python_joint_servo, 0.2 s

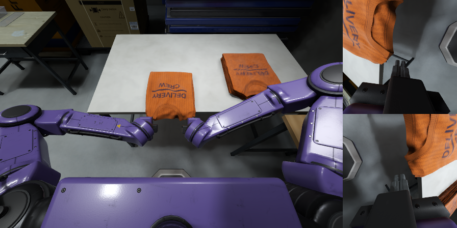R joints 106 32 55 140 -106 -89 54, 370 -90 18, 50 0 -87, 87 -1 50, 5. L joints 76 47 78 141 -109 -107 42, 375 104 18, 50 0 -87, -87 0 -50, 4. Torso joints 689. Base. Head 0 60. Camera 116 0 587, 50 0 -87, 0 -100 0
right.servo_j([1.845, 0.566, 0.958, 2.443, -1.842, -1.547, 0.939])
right.gripper.move(0.005)
left.servo_j([1.325, 0.813, 1.367, 2.459, -1.904, -1.862, 0.740])
left.gripper.move(0.004)
torso.move(0.689)
base.move(0.000, 0.000, 0.000)
head.move(0.001, 1.049)

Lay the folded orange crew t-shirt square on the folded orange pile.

right.servo_j([1.831, 0.545, 0.927, 2.461, -1.914, -1.596, 1.021])
right.gripper.move(0.014)
left.servo_j([1.307, 0.808, 1.334, 2.471, -1.993, -1.883, 0.780])
left.gripper.move(0.014)
